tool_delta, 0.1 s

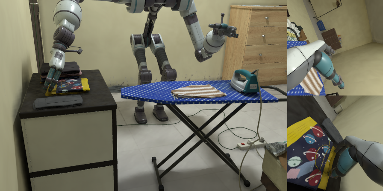R -443 413 1214, -41 91 -10, 21 -1 -98, 80, tips 21 8 153, 30 108 155, 6 108 154. L 460 178 1580, -66 -14 -74, -72 -16 68, 119, tips 21 13 152, 30 -130 154, 6 -130 154. Camera 1082, 1 36 93, 100 -2 0

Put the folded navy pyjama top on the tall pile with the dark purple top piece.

R505500497500500500501t500500500i500500500m500500500 L500500500
